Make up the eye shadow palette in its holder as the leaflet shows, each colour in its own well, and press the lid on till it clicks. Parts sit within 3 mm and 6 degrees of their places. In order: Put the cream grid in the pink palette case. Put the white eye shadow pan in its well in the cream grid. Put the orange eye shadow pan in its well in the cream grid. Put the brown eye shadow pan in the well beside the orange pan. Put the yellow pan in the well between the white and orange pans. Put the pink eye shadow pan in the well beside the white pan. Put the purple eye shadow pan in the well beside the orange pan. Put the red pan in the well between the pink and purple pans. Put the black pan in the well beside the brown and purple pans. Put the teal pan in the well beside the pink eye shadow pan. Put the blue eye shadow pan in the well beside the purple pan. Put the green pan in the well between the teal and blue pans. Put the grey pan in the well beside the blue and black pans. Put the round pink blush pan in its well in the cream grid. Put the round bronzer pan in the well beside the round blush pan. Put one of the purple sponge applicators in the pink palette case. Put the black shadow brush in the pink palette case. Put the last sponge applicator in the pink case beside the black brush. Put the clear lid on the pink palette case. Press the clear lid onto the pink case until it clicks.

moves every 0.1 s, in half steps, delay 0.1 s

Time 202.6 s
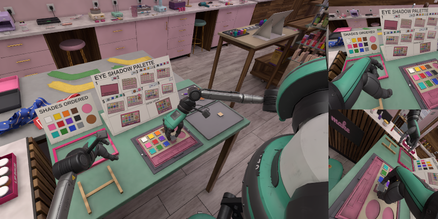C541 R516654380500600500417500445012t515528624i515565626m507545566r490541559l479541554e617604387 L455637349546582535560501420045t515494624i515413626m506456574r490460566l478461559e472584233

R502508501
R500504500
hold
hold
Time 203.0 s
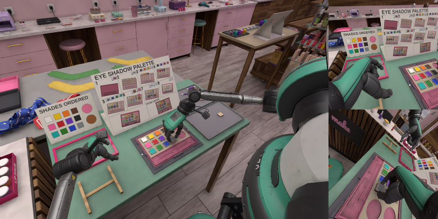C541 R516656381500600500417500445012t515528624i515565626m507545566r490541559l479541554e617605387 L455637349546582535560501420045t515494624i515413626m506456574r490460566l478461559e472584233

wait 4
R500500500500498500500
R500502500
R500502500500498500500
R500502500
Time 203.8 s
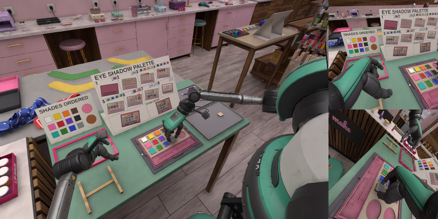C541 R516656381500600500417500444012t515528624i515565626m507545566r490541559l479541554e617605387 L455637349546582535560501420045t515494624i515413626m506456574r490460566l478461559e472584233

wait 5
Rt500503499i500497499
R501500498t499500500i500499500
Rt500499500i500501500
Rt500498500i500502500
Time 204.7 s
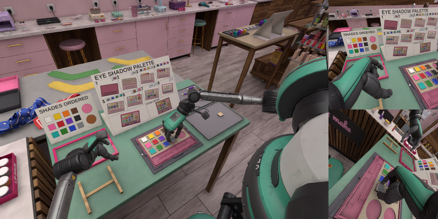C541 R516656380500600500417500444013t515527625i515565626m507545566r490541559l479541554e617605387 L455637349546582535560501420045t515494624i515413626m506456574r490460566l478461559e472584233

Ri500502500
Rt501497500i500503500
Rt500498500i500504500m500500502r500500502l500500502
Rt500499500m500499503r500499503l500499502
